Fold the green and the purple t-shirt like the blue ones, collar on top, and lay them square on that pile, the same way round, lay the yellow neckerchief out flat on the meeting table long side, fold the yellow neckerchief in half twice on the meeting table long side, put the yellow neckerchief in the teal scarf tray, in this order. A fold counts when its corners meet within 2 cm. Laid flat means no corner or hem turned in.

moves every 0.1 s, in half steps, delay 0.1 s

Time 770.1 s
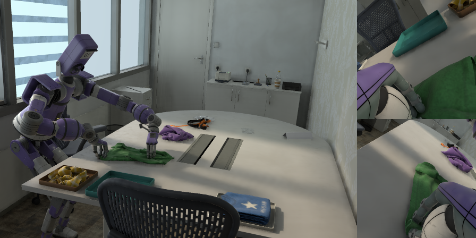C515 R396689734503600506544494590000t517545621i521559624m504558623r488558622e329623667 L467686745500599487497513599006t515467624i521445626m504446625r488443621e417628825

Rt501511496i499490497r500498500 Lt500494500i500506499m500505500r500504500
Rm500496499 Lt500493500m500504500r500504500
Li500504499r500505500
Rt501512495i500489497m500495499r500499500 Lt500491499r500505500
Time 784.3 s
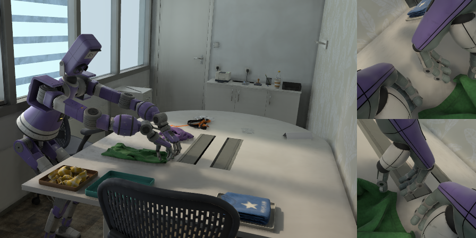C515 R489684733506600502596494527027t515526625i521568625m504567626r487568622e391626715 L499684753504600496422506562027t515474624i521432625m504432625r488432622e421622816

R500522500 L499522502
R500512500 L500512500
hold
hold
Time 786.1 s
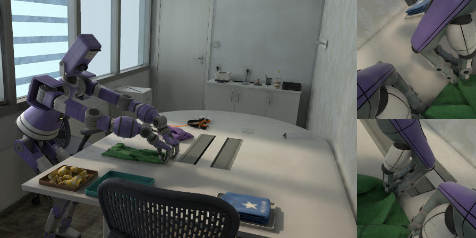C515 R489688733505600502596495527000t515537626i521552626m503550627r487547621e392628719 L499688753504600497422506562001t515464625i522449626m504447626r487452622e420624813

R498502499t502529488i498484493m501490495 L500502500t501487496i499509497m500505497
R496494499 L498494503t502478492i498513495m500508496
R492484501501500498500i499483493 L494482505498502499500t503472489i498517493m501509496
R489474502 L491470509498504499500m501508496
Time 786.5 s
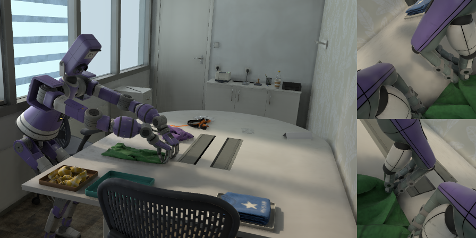C515 R489688733505600501596495528000t515539625i520552626m502547625r487547621e391628717 L498688753504600497422505562000t515463625i522450626m504450626r488453622e420624814

R484468501500500497500m502495497e485488455 L489466509498504499500
R483466503501500496500i493486494e485484455 L486466510497504498500e515476552
R486470502 L487468511497504498500
R489474502501500498500t503519491 L489474509498504499500
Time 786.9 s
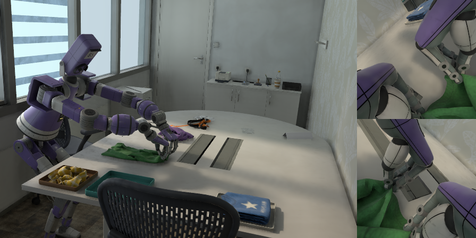C515 R486682733507600501596493527000t514547623i527549625m504544624r487547621e388626708 L496682755506600496423507564000t514463625i519449626m504451625r488453622e424620826

R492480501 L493480507
L496492502500502500500
hold
Rt503517492
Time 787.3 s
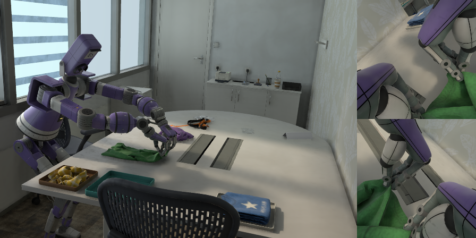C515 R484677734508600502596491527000t514548622i527549625m504545624r487547621e386625704 L494677757507600494425509565000t514463625i519449626m504451625r488453622e424618831

L500500500
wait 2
R493486503501502498500 L494486505
R485472504502504497500 L486472510498502499500
R477458505502504494500 L475458514495504497500
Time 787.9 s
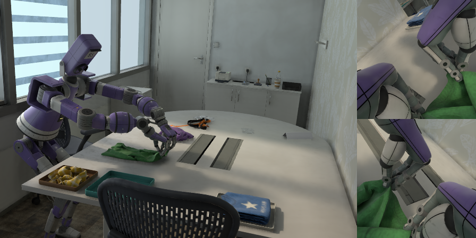C515 R483676734509600502596491527000t514549622i527549625m504546625r487547621e386624703 L494676757507600494425509566000t514463625i519449626m504451625r488453622e425617832

R468454507502504494500 L467452516495504497500
R465452507502504494500 L462450515496504495500
R464452509502506494500 L461450514496504495500
R465454512501506496500 L461456514495504497500e494474550
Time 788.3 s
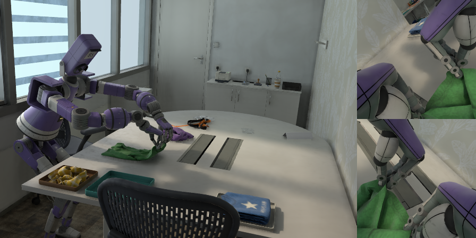C515 R477666736514599503596486524000t514549622i527549625m504546625r487547621e380622695 L487666760510599491427514567000t514463625i519449626m504451625r488453622e425613844

R461456514501504496500 L458456514495504497500e493474549
R459460513503500495500 L455460515495504497500
R456460513503498495500e477486474 L456460513495504497500
R454460514502498494500e475484473 L456462513495502497500
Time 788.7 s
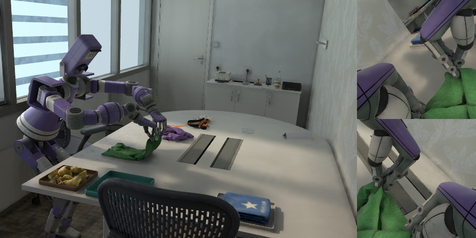C515 R470657738518598503596482520000t514549622i527549625m504546625r487547621e375620688 L479657763513598487430518569000t514463625i519449626m504452625r488453622e423608855

R452460513502498494500e472484470 L454462516495502497500
R449464513502496494500 L451464514496504495500
R449464513502496494500 L452466513496504495500
R456472510502498494500 L459474510495502497500
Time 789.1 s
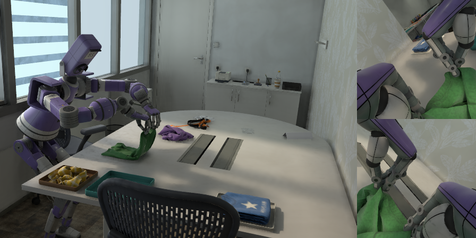C515 R459648742524597505594476522000t514550622i527549625m504546625r487547621e370617682 L468647766517597483432524569000t514463625i519449626m504452625r488453622e420605864

R468482507 L470480508
R482490504501498498500 L482490504498500499500
hold
hold
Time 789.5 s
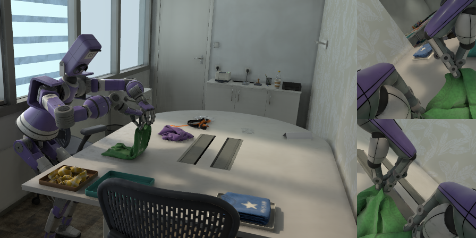C515 R451643743527596506593472523000t514550622i527549625m504546625r487547621e366616679 L461643768520596480433528569000t514463625i519449626m504452625r488453622e418605868

hold
hold
hold
B493501500
B480503499
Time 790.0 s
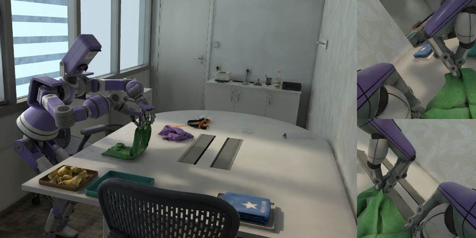C515 R451643743527596507593472523000t515550622i527549625m504546625r487547621e366616679 L461643768520596480433528569000t514463625i519449626m504452625r488453622e418605868

B468504498
B466504498
B476503499
hold
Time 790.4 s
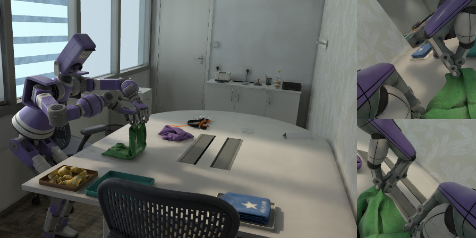C515 R440642748527596507593472523000t515550622i527549625m504546625r487547621e355616683 L450643772520596480434528569000t514463625i519449626m504452625r488453622e408605872

hold
hold
hold
hold
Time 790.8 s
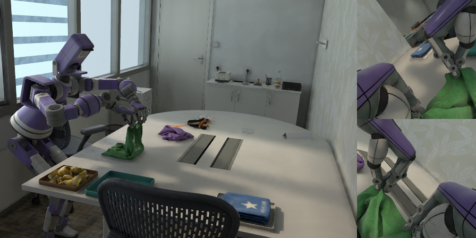C515 R439643748527596507593472523000t515550622i527549625m504546625r487547621e352616684 L449643773519596480434528569000t514463625i519449626m504452625r488453622e406605873

hold
hold
hold
hold
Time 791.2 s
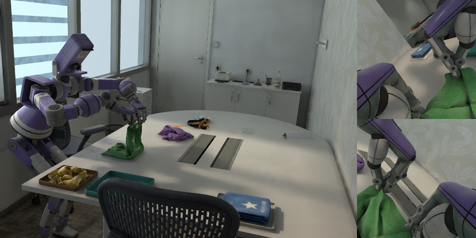C515 R439643748527596507593472523000t515550622i527549625m504546625r487547621e353616684 L449643773519596480434528569000t514463625i519449626m504452625r488453622e406605873

R486506502 L486506502
R474516506501500498500 L471514506498500499500
R461522507 L459522510
R451526510500500497500 L450530511498500499500
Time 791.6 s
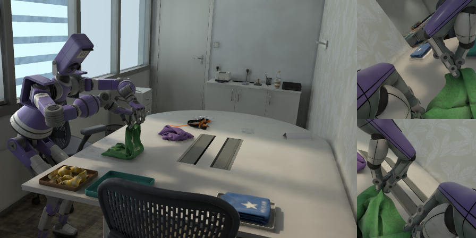C515 R437644749527596507593472523000t515550622i527549625m504546625r487547621e351618683 L447644773520596480434528569000t514463625i519449626m504452625r488453622e405606875

R452530513500500497500 L449532513498500499500
R455534512 L451532514498500499500
R456538513500498500500 L454536514
R456540513499498502500 L456540513502502501500e488516516
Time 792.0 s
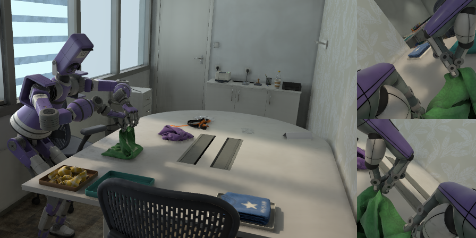C515 R427650751529595507593470523000t515550622i527549625m504546625r487547621e345622681 L436650776521595479434530569000t514463625i519449626m504452625r488453622e402611879

R456542513499498504500 L458542512502504504500e490512510
R456544510498498506500 L460546511504504505500
R458546512498496506500 L460548511504502505500
R464546513498496506500e488516499 L463544511505502503500
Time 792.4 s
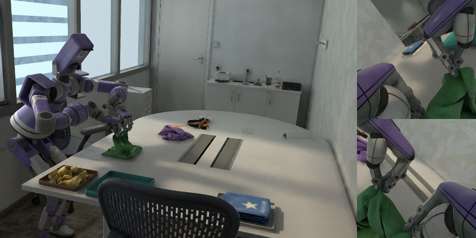C515 R416660754527596507593472524000t515550622i527549625m504546625r487547621e341627680 L425660779519596480435528571000t514463625i519449626m504452625r488453622e400615882

R470542511e492512501 L469538510505502503500
R480530508499498504500 L478530507503502502500
R489516505 L488516504
hold
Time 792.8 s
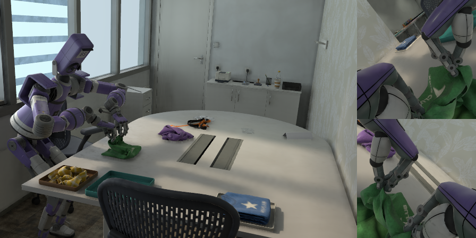C515 R409669757523597506593476527000t515550622i527549625m504546625r487547621e338630680 L419669781516597482435524572000t514463625i519449626m504452625r488453622e398619883

L500500500
hold
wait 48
R503500500 L503500500
R506500499 L506500499 B498500500
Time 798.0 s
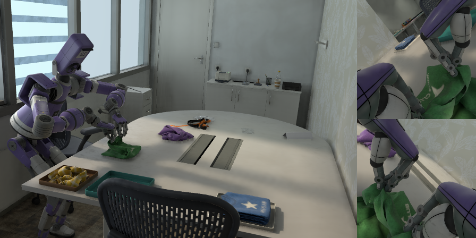C515 R409669757523597506593476527000t515550622i527549625m504546625r487547621e338630680 L418669782516597482435524572000t514463625i519449626m504452625r488453622e398620883

R510500497 L510500497 B495500500
R512500496 L510500497 B493500500
R515498496 L513500495 B492500500
R518498496 L519500494 B490500500
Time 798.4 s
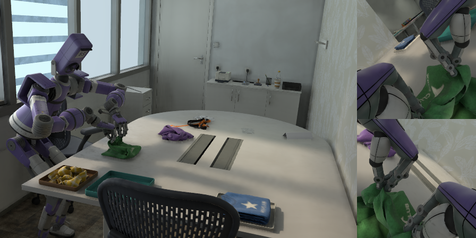C515 R409669757523597506593476527000t515550622i527549625m504546625r487547621e337630681 L418670782516597482435524572000t514463625i519449626m504452625r488453622e397620883

R522500493 L523500495 B489500500
R525500493 L523498495 B487500500
R527500492 L526498494 B486500499
R527500492 L529500491 B486500499
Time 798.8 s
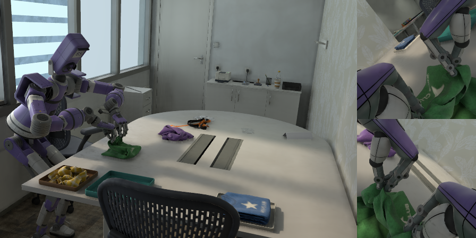C515 R409669757523597506593476527000t515550622i527549625m504546625r487547621e334630683 L418669781516597482435524572000t514463625i519449626m504452625r488453622e393619883

R529500491 L529500491e510490485 B485500500
R530500492 L530500492 B484500500
R530498492 L530500492 B484500500
R529498491 L530500492 B485500500
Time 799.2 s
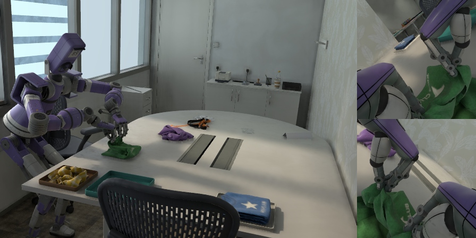C515 R409669757523597506593476527000t515550622i527549625m504546625r487547621e330629686 L418670781516597482435524572000t514463625i519449626m504452625r488453622e389618883

R530500492 L530500492 B485500500
R529502491 L530500492 B485500500
R526500491e512492504 L526498491 B486500500
R525498493e512492504 L522498493 B488500499
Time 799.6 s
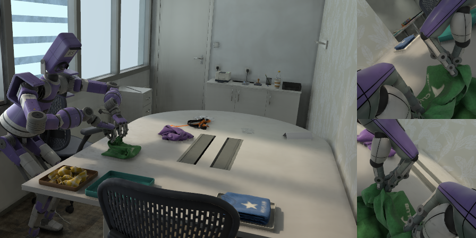C515 R409669757523597507593477527000t515550622i527549625m504546625r487547621e326629689 L419670781516597482435524572000t514463625i519449626m504452625r488453622e384617882

R522500493e509496504 L521500495 B489500499
R519500494e507498505 L521502495 B490500500
R515500496e507498505 L515500496 B492500500
R511500498e507500505 L512500496 B494500500
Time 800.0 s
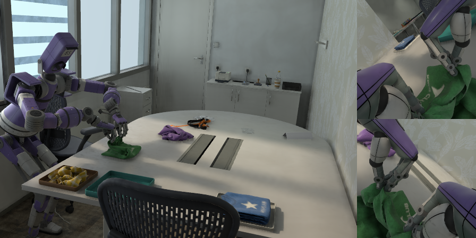C515 R409669756523597506593476527000t515550622i527549625m504546625r487547621e323627691 L419669781516597482435524572000t514463625i519449626m504452625r488453622e380617881

R510502497e503500502 L510502497 B496500500
Re503500502 B497500500
hold
R500500500
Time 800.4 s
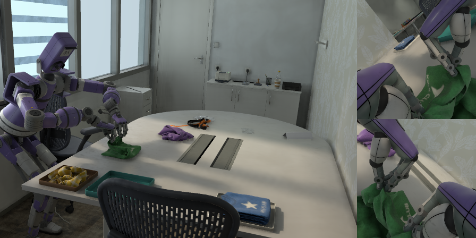C515 R409669756523597506593476527000t515550622i527549625m504546625r487547621e322627692 L418670781516597482435524573000t514463625i519449626m504452625r488453622e379616880

hold
hold
L500500500
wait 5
R497502500502502494500 L496502502496498495500
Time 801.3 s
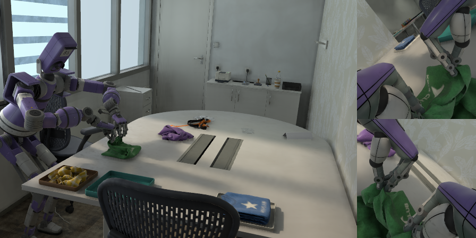C515 R409669756523597506593476527000t515550622i527549625m504546625r487547621e322627692 L418670781516597482435524572000t514463625i519449626m504452625r488453622e379617880

R492504501502506487500 L492502504490494490500
R487506505505510479500 L487506505486490485500
R484508506506512475500 L482508504483488483500
R481510506505512472500 L480510508479488481500
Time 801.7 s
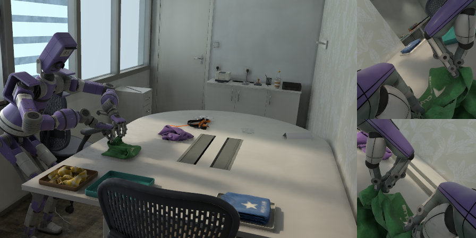C515 R408670756530595507592470523000t515550622i527549625m504546625r487547621e319632692 L417670781522595478435531569000t514463625i519449626m504452625r488453622e376621883

R480514508505512472500 L480512508479488478500
R480514508505512472500 L481514509481488479500
R479514505505510472500 L480516508481490479500
R478518507505510469500 L478518507480490476500e463552511
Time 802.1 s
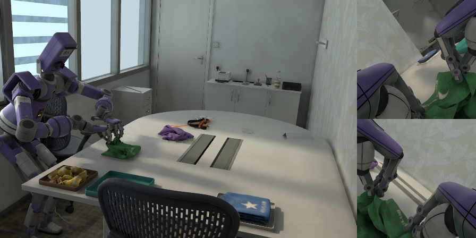C515 R404672758551585507585448512000t515550622i527549625m504546625r487547621e310643694 L413672783539586466435552556000t514463625i519449626m504452625r488453622e369634888

R478520507504510471500e453550521 L477518505483492476500
R482516504503506475500e465538519 L479518505487494481500
R485514504501504481500 L485516504489494485500
R490508503 L492510501
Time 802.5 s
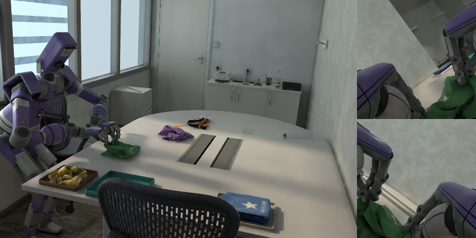C515 R400675759568573506573431506000t515550622i527549625m504546625r487547621e300653697 L409675784555573459442568544000t514463625i519449626m504452625r488453622e362644889

R497502500500502497500
L500500500498500499500
hold
hold
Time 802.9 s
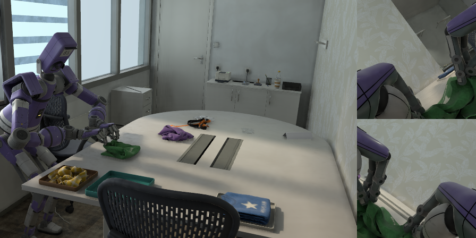C515 R399676760572570504570428505000t515550622i527549625m504546625r487547621e298656699 L408676784558569458444572541000t514463625i519449626m504452625r488453622e360646889

R493504500 L495502504
R486506500 L489506509
R480510498 L482510512
R477512498 L478514514
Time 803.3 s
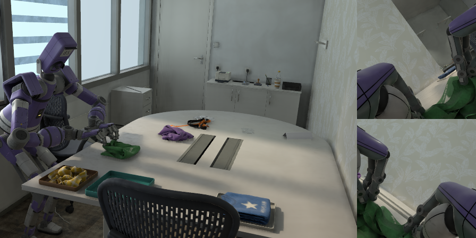C515 R398676760571570504570428505000t515550622i527549625m504546625r487547621e297656699 L407676785558569457444572541000t514463625i519449626m504452625r488453622e359647890

R473516500 L475516514
R474514502 L476514513
R479512502 L480512511
R484510501 L487510508
